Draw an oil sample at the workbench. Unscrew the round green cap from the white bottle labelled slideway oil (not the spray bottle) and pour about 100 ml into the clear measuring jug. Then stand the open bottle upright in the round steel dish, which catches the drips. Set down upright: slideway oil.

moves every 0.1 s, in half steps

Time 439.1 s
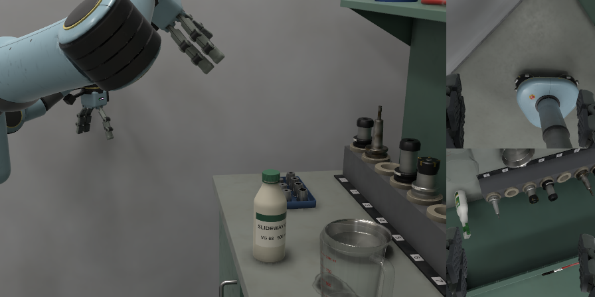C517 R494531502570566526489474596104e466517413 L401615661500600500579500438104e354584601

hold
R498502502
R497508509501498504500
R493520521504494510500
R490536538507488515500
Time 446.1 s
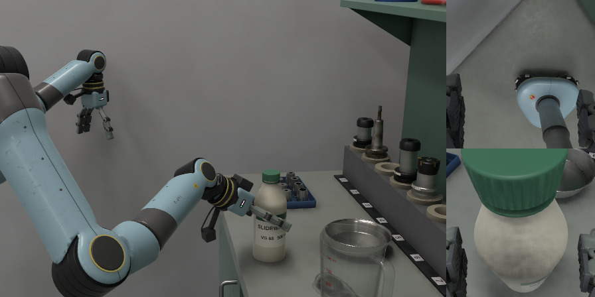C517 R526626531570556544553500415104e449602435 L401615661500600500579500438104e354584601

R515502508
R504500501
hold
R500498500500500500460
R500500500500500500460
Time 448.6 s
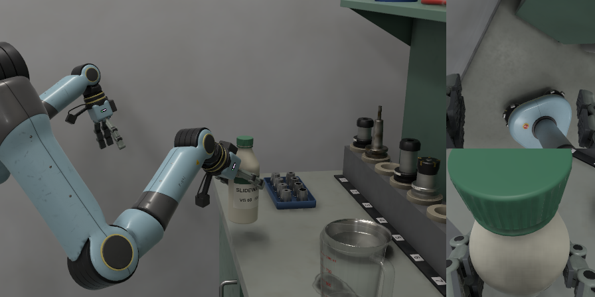C517 R511614559548559565581500441069e449609454 L417622650534594498551479417104e351594594

R438498593500460502500 L536514474503524471500
R439498589500460502500 L535512478503524471500
R439500587500460502500 L531512479503524469500
R439500587500458502500 L527512479505524469500
R439500587500458502500 L525512482505522469500
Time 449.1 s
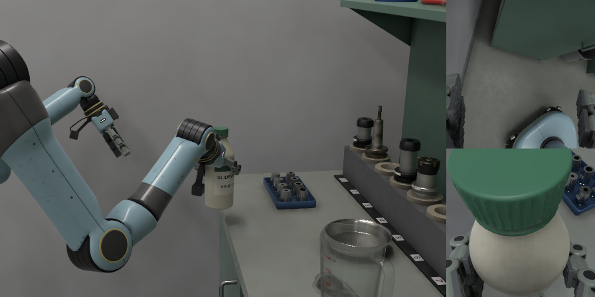C517 R496614581521559578596501473069e443614475 L426626645556582492526473407104e347600590

R441500585500460502500 L526510484507522468500
R440500583502460502500 L524508484507522468500
R440500579502460502500 L521506482507522468500
R439502575502460502500 L519506483505520469500
R439504575502460500500 L519504483507520468500
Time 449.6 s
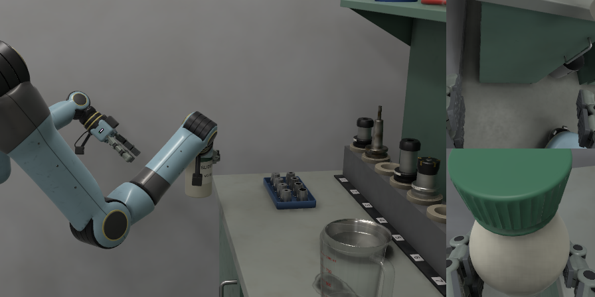C517 R482615600496558581600502504069e439612495 L432628641572567485503475403104e342604588

R439504575502460500500 L519504483507520468500
R439502573500460500500 L519504479507520468500
R436500569502460500500 L519504479507518468500
R436498567502460500500 L519504477509518468500
R437496559502464500500 L516504475509518466500
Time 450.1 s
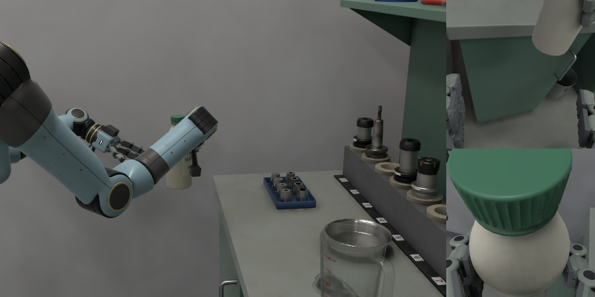C517 R465616620465557575591501542069e438603514 L438629636586545475479486403104e340605587

R442496552502468500500 L516504475509516466500
R455498536502474500500 L512502476507514468500
R471496523502482500500 L510500476508510472500
R487496508 L507500481505508479500
R494498501 L504502487504504487500
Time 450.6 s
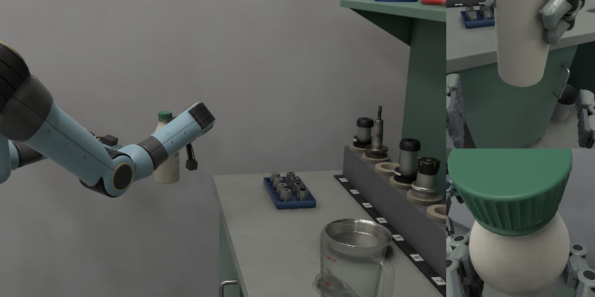C517 R456616627454556569583500556069e437596523 L441630630591526468467499406104e340606586

L501498494501502494500
hold
hold
hold
hold
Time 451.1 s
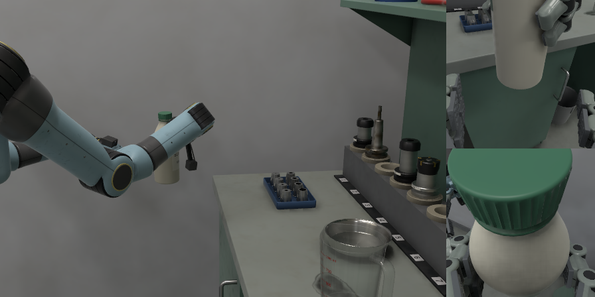C517 R456616627454556569583500556069e437596523 L441630630591524468467499406104e340606586

hold
R502496498
hold
hold
hold
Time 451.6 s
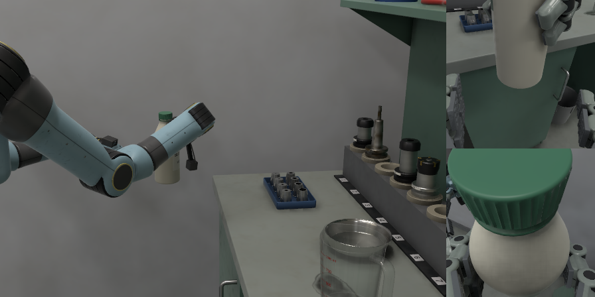C517 R457616627454556569583500556069e437596523 L441630630591525468467499406104e340606586

L513500492
L528502487502500500500
L549502480
L561504476
L569504473
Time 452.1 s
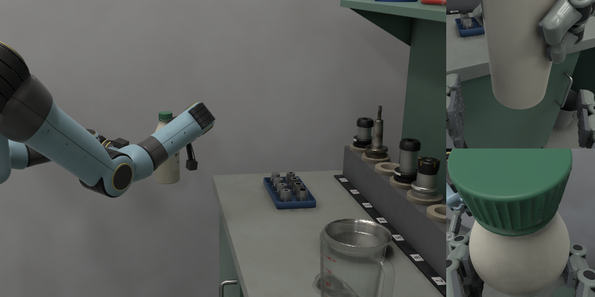C517 R457616627454556569583500556069e437596523 L451631626591524467466500406104e347603585

L567506473500500502500
L557504477
L542502483502500502500
L523502490
hold
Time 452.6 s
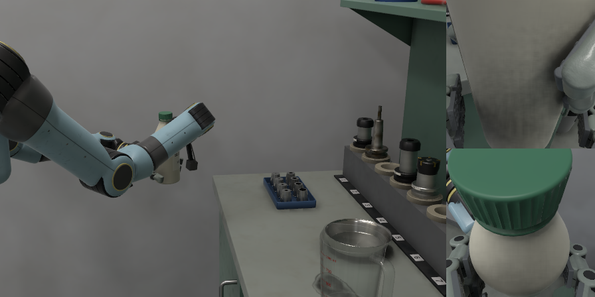C517 R457616627454556569583500556069e437596523 L463632622591525467466500406104e357596586

hold
L498498500500500500460
L498498500500500500460
L498498500500500500460
L498498498500500500460
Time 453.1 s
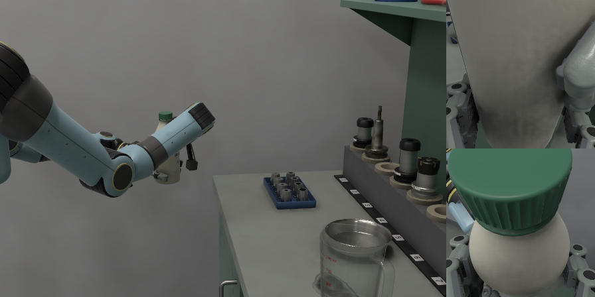C517 R457616627454556569583500556069e437596523 L463632622591526467466500406073e357596586

L500498498500500500460
L499498496500500500490
R500498500 L500498498500500500490
L500498498500500500490
L500498498
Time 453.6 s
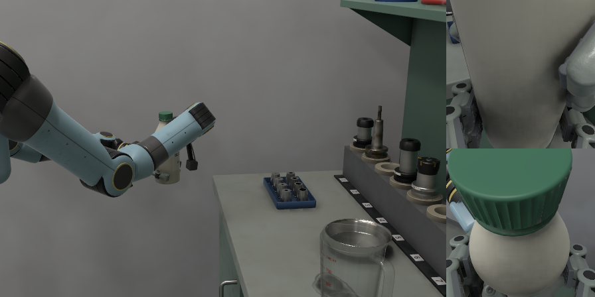C517 R457616627453556568583500556069e438596523 L463632622591525467466500406068e357596586

hold
hold
R500500500500500500530
hold
hold
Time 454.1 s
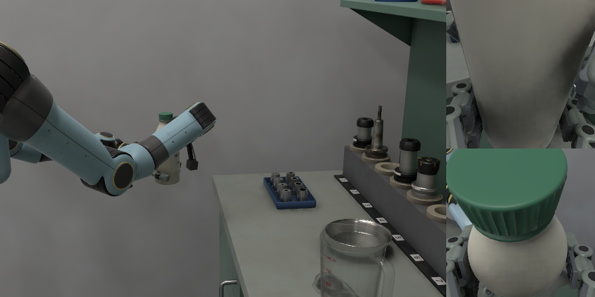C517 R457616627453556568583501556087e438595524 L463632622591526467466500406068e357596586

R498500498
hold
hold
R500496498500500498500
R501490494495500495500
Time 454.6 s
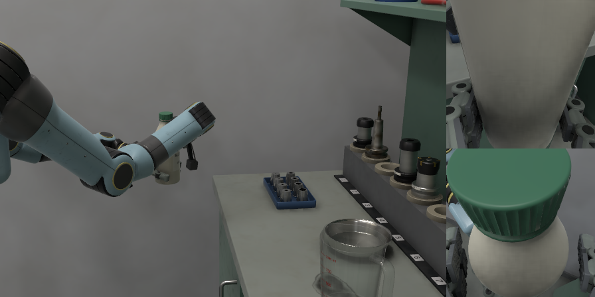C517 R457615627454557568583500556104e438596524 L463632622591526467466500406068e357596586

R503480491489500492500
R506470489482500487500
R508462487475500484500
R510456484470500480500
R510452484469500481500
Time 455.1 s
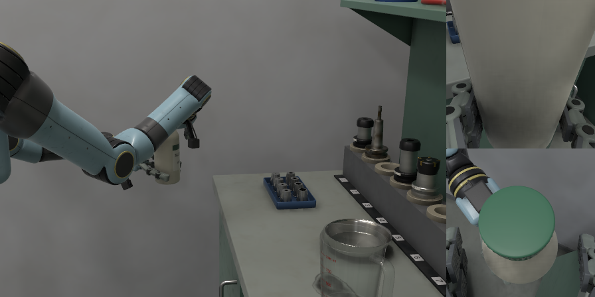C517 R459607624463574556583500556104e437591528 L463632622591525467466500406068e357596586

R508450485466500479500
R504452489466500479500
R503456493466500479500
R499458496466500479500
R496458501466500479500
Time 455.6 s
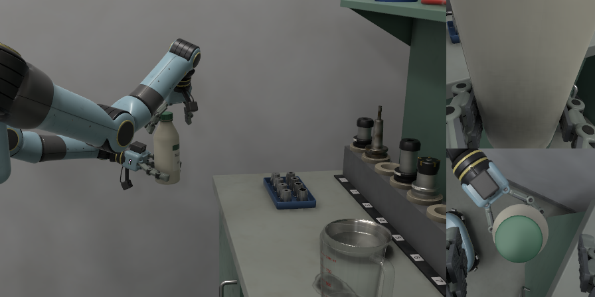C517 R460596622478592532583500556104e436577539 L463632622591526467466500406068e357596586

R495458505466500479500
R493458507468500479500
R493460505470500478500
R492464503472500480500
R494470503477500485500
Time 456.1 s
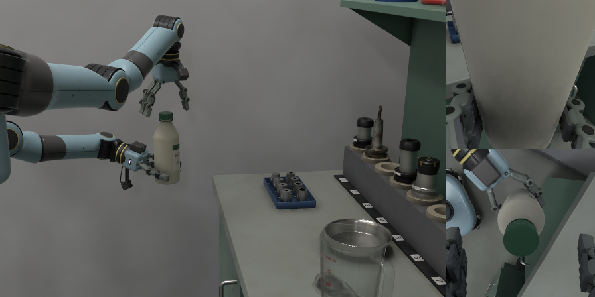C517 R459587624495600506583501556104e433556549 L463632622591525467466500406068e357596586

R498478500484500490500
R500486500491514493500
R500492500495542497500
R498496500498572500500
R498498498498594500500
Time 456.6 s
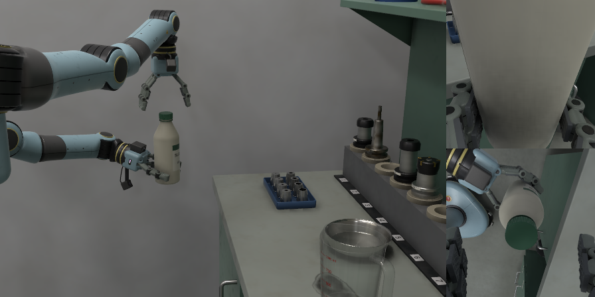C517 R458585624499600500597501524104e432545551 L463632622591526467466500406068e357596586

R500498498500606500500
R500498498500610500500
R498500498500612502500
R498500498498612502500
R500498498498610500500
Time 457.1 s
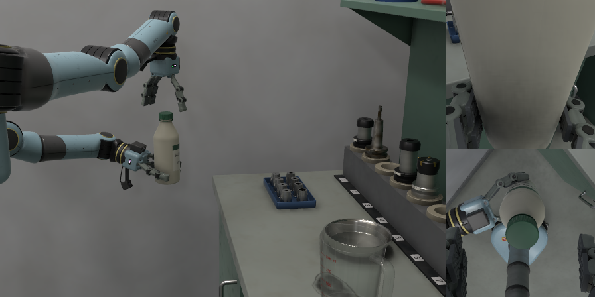C517 R458585624499600501581502441104e432546551 L463632622591526467466500406068e357596586

R500498498498610500500
R498498498500610500500
R498498498500612500500
R498498498498612500500
R500498498498610502500
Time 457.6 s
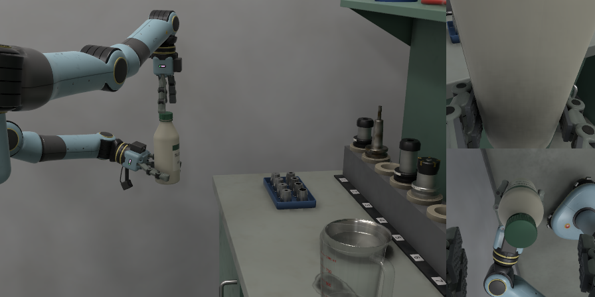C517 R458585624499600500496500400104e432546551 L463632622591526467466500406068e357596586

R500498498500610500500
R500500498500610500500
R498500498500612500500
R498498500500612500500
R498496500498602500500
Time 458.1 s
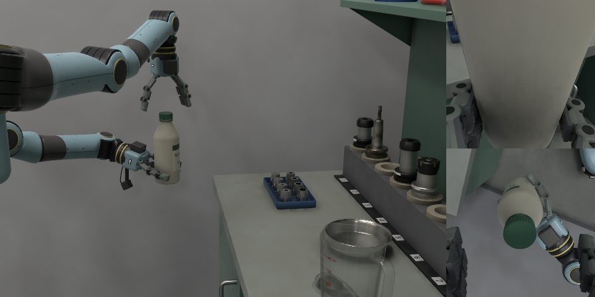C517 R459585624499600501410500456104e432547551 L463632622591526467466500406068e357596586

R498496498498588502500
R500498498500562500500
R500500498502530500500
hold
hold
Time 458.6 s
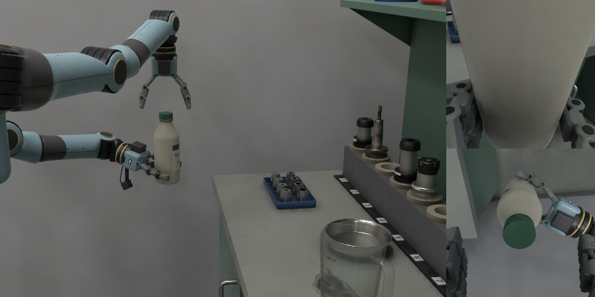C517 R458585624499600501400499491104e432547551 L463632622591526467466500406068e357596586

hold
hold
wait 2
R498496498
hold
R498498498
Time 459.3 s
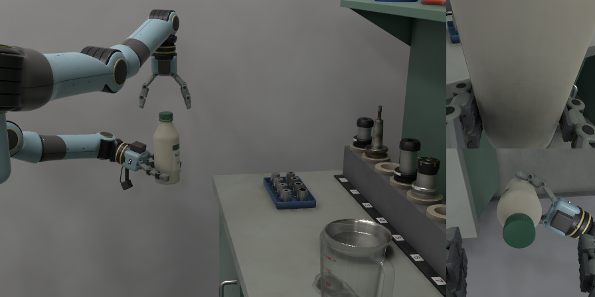C517 R458584624499600501400499490104e432547551 L463632622591526467466500406068e357596586

hold
hold
R500510498500500500461
R502520498500500500460
R502528498500500500460
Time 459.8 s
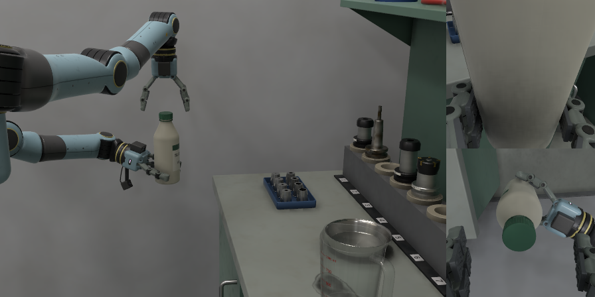C517 R459587624499600501400499490093e432548551 L463632622591526467466500406068e357596586

R502524500500500500463
R500516500
hold
hold
R498498498500500500460
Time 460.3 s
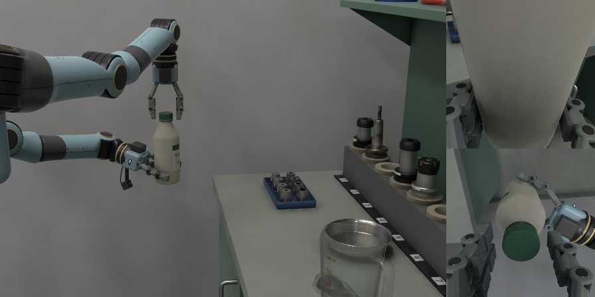C517 R459590624499600501400499490056e432549550 L463632622591526467466500406068e357596586

R498498498500500500460
R498498498500500500460
R500498498500500500462
hold
hold
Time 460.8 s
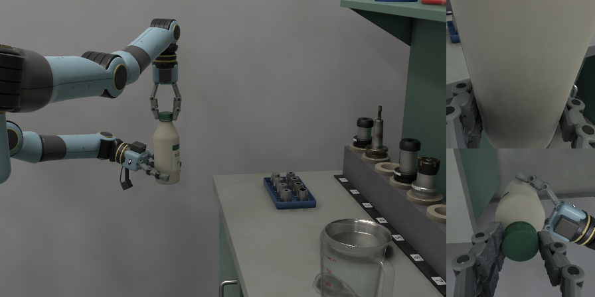C517 R459590624499600501400499490036e432549550 L463632622591526467466500406068e357596586

hold
hold
R498498498500472500500
R498498498500440498500
R498498498500410498500
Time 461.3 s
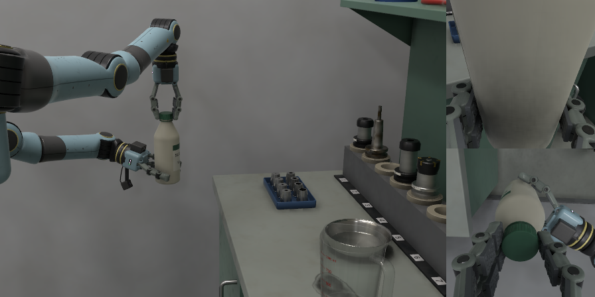C517 R459590624499600501402499479036e432549550 L463632622591526468467500406068e356596586

R498498498502396500500 L497496496500502500500
R500498498502388500500 L498496498
R500498498502386500500
R500498500502386500500
R500498500502388500500
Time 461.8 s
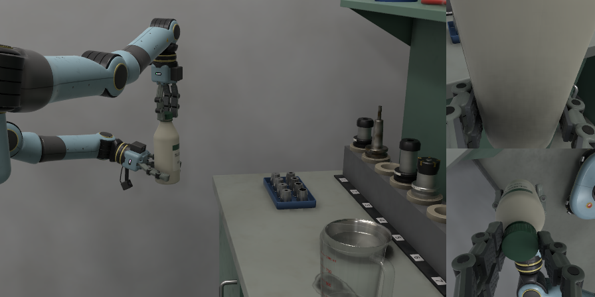C517 R459590623499600500458499409036e432549550 L463632622591525468467500406068e356596586

R500498500504388499500
R500498500504388499500
R500498500504388499500
R500498500504388499500
R500498500504386499500
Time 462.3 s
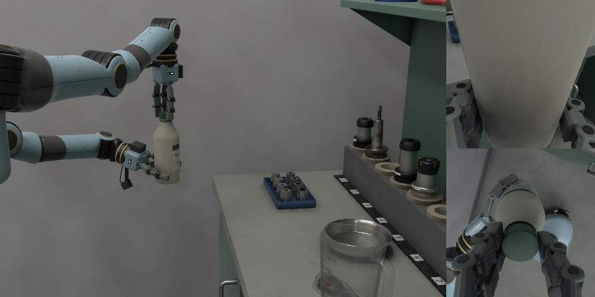C517 R459590623499600500560501420036e432549550 L463632622591526468467501406068e356596586

R500498500502386500500
R498498500502388500500
R498498500502388500500
R498498500502388502500
R498498500502386502500
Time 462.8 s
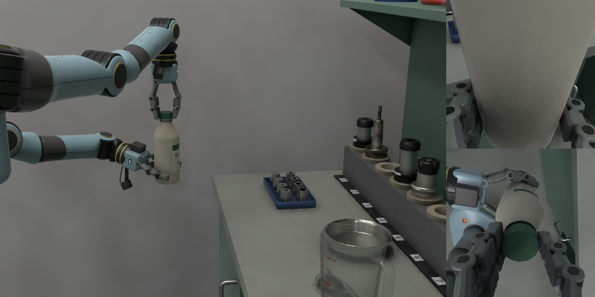C517 R459590624499600500600501506036e432548551 L463632622591526468467500406068e356596586

R498498500502386502500
R498498498502388502500
R498498498502388502500
R498498498502388500500
R498498498502386500500
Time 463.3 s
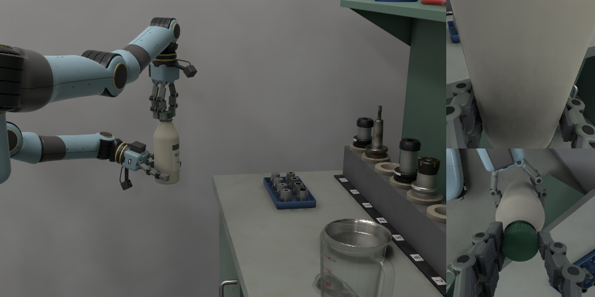C517 R459589624499600500550500587036e432549550 L463632622591525468467500406068e356596586

R498498498502388500500
R500496498502388500500
R500496498502390500500
R500498498500402500500
R500498498500418500500
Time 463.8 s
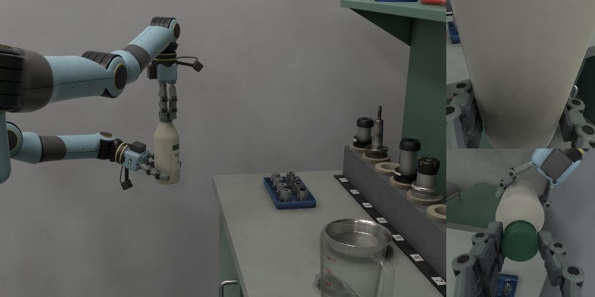C517 R459589624499600500459499591036e432549550 L463632622591525468466500406068e356596586

R500494500502438500500
R498490498502452500500
R498490498500466500500
R498490498500474500500
R500492498500486500500
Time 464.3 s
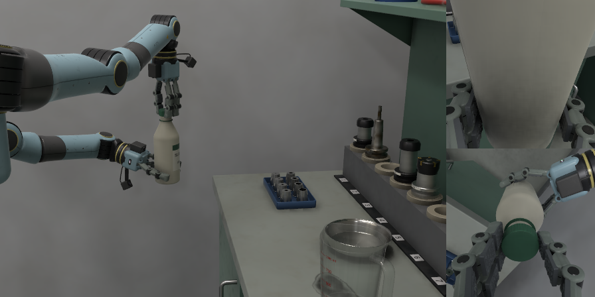C517 R459588624499600500426499567036e432547551 L463632622591525468466500406068e356596586

hold
hold
hold
R502484498
R508472497502502500500
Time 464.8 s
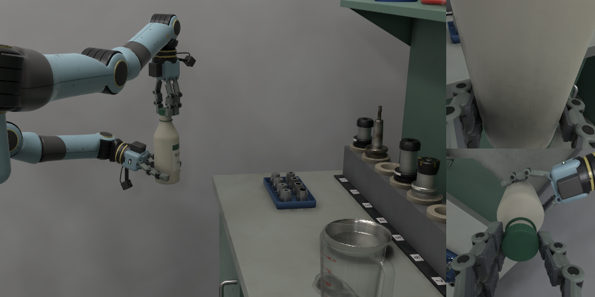C517 R459587623499600500425499566036e433547551 L463632622591526468466500406068e356596586

R532466495506512497500
R557474489508522497500
R581494477508532499500
R592518465504536501500
R588544453500538502500
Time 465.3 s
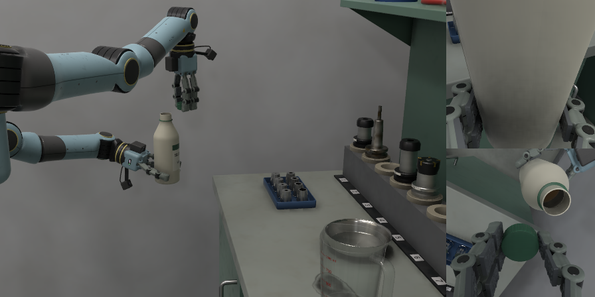C517 R474583620500600505439496579036e440546547 L463632622591526468467500406068e356596586

R580558446498538502500
R572568444496536503500
R568572442496536503500
R563576439496534501500
R560576434496534501500
